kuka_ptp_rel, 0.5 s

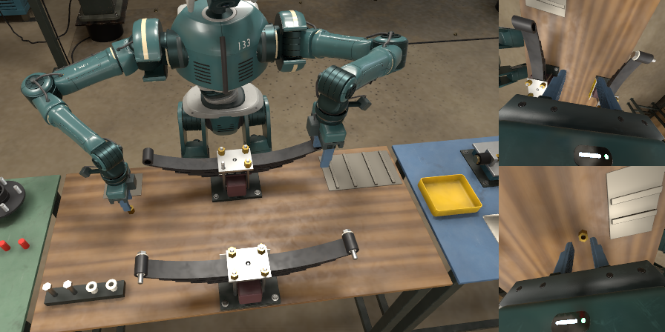R joints 72 71 -84 115 -100 82 -46, 391 -323 58, 0 0 -100, -100 0 0, 31. L joints 113 41 -91 88 -73 104 -40, 481 209 312, 0 0 -100, 100 1 0, 57. Torso joints 420. Base. Camera 1069 -47 1004, -63 9 -77, 12 99 1

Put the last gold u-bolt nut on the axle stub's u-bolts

R: PTP_REL {A1 -4.55, A2 -0.90, A3 -2.03, A4 -1.93, A5 -3.98, A6 -5.23, A7 1.74}
